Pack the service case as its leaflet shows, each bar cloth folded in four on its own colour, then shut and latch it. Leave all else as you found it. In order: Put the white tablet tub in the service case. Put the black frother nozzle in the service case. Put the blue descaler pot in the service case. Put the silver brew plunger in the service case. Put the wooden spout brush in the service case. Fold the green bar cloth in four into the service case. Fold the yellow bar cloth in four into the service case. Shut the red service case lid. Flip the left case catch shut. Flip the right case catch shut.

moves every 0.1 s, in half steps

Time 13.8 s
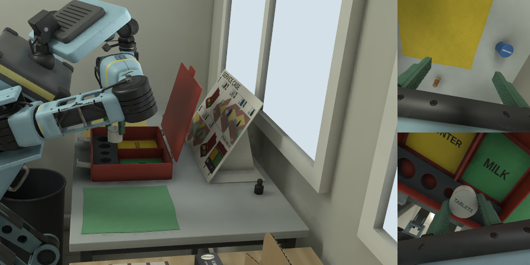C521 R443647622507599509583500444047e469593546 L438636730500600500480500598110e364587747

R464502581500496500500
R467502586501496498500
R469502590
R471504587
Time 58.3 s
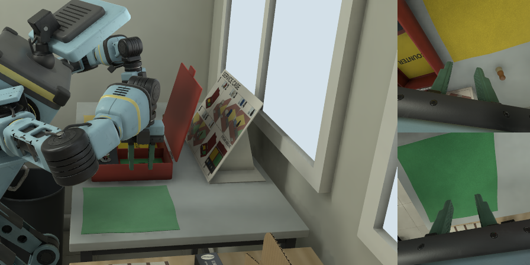C521 R473645551500600499598500520039e443608483 L455648698516598494533500594040e392620748

L552510572502470501500
L555510569503472502500
L557520563502476504500
L559530557502478501500
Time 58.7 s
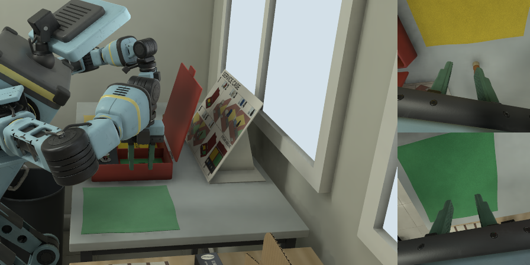C521 R473645551500600499598500520039e443608483 L467651713515599498513500599040e394620748

L555532546500482500500
L548530536500486500500
L536524526501490498500
L523518516503492500500
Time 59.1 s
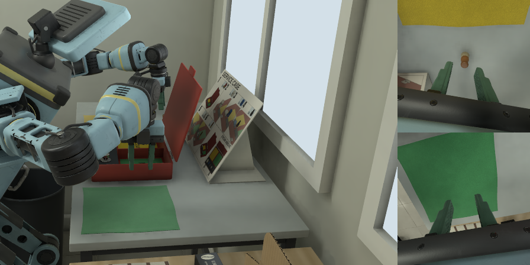C521 R473645551500600499598500520039e443608483 L476657720515599500503500600040e399622746

L512508507
hold
hold
hold
L502504501
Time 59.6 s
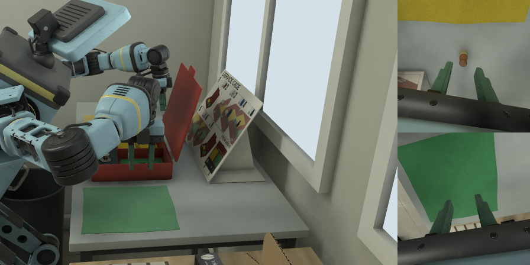C521 R473645551500600499598500520039e443608483 L477658721514599501502499600040e400623745

L503510500498500499503
L504518498
L504522498500500500496
L504526498
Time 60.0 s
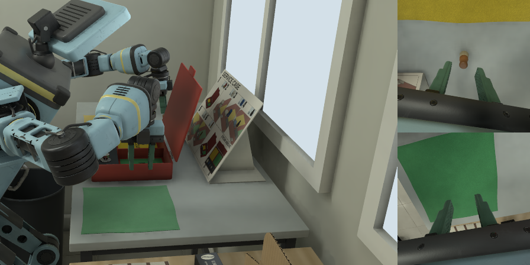C521 R473645551500600499598500520039e443608483 L478660721515599500502500600043e400624745

L507528498500500500496
L506526499
L503522500
L502516501
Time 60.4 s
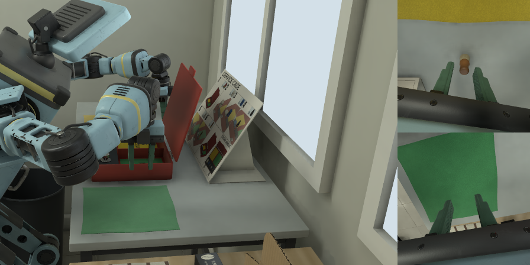C521 R473645551500600499598500520039e443608483 L479666720515599500502500600035e400626745

L502510501
hold
L500502500500500500503
L500500500500500500496
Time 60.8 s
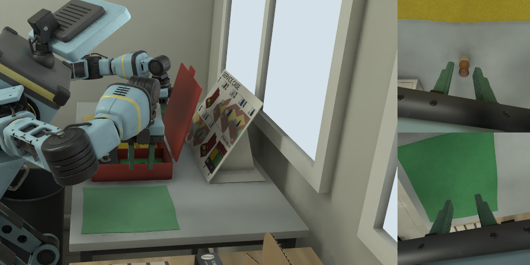C521 R473645551500600499598500520039e443608483 L479668720515599500502500600038e400627745

L500500500500500500496
L500500500500500500496
L500500500500500500496
L500500500500500500496
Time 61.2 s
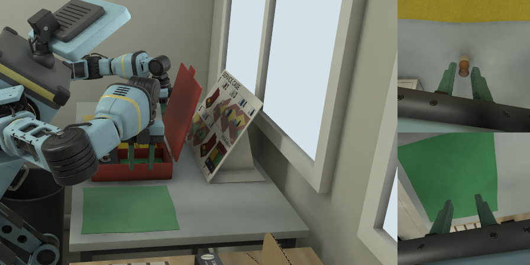C521 R473645551500600499598500520039e443608483 L479668720515599500502500600029e400627745

hold
hold
L500500500500500500496
hold
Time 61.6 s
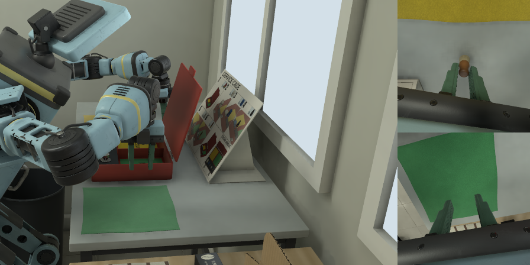C521 R473645551500600499598500520039e443608483 L479668720515599500502500600020e400627745

L500500500500500500496
hold
L500500500500500500496
hold
L500500500500500500496
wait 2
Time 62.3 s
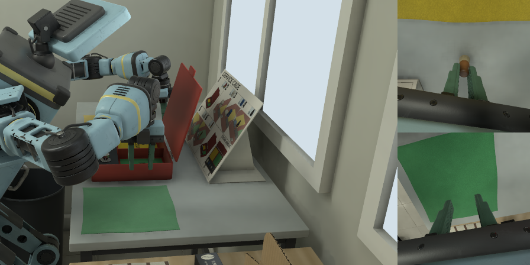C521 R473645551500600499598500520039e443608483 L479668720515599500502500600016e400627745

L497484500
L496466499e498480503
L491452498500502500500
L485446493499506502500
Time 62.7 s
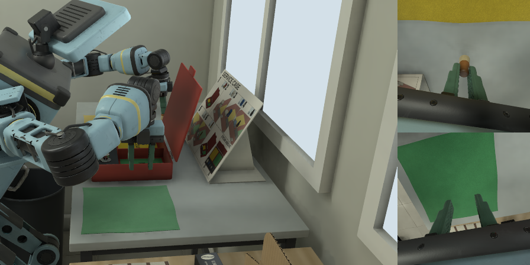C521 R473645551500600499598500520039e443608483 L478660720515599500503500600016e400623745

L466446478499514502500
L449450462500518500500
L436460449500520500500
L433472439500522500500
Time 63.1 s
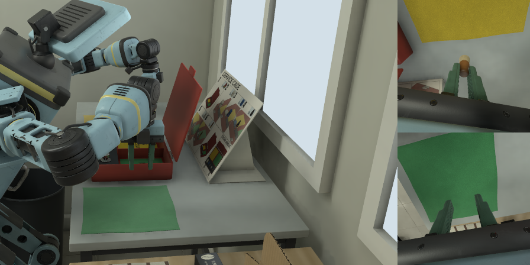C521 R473645551500600499598500520039e443608483 L466650711515599498517500599016e395620747

L437484435499526502500
L442490431499530502500
L446492429499532502500e501490498
L450492425499532502500
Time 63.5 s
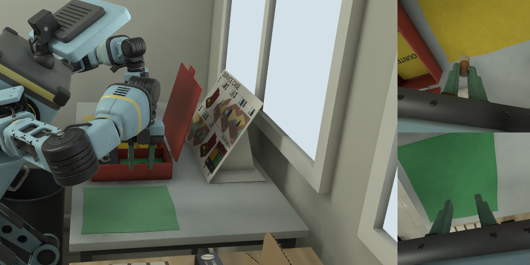C521 R473645551500600499598500520039e443608483 L454648696514599495538500592016e393619748

L452494419499532502500
L456496414500532500500
L462496413500532500500
L469496414499532502500
